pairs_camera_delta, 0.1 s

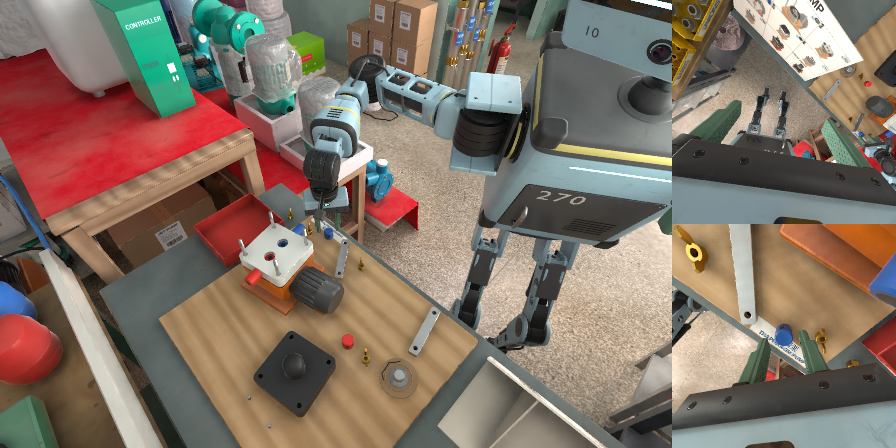R -22 7 964, 5 68 74, -99 11 -4, 40. L 424 9 369, 3 67 74, -96 -19 21, 110. Base. Camera 772, -3 -67 -74

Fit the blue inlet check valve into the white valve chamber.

R: position x=+0 y=+0 z=+0 | L: position x=+0 y=-1 z=+0 | base forward=+0 left=+0 turn_left=+0.0
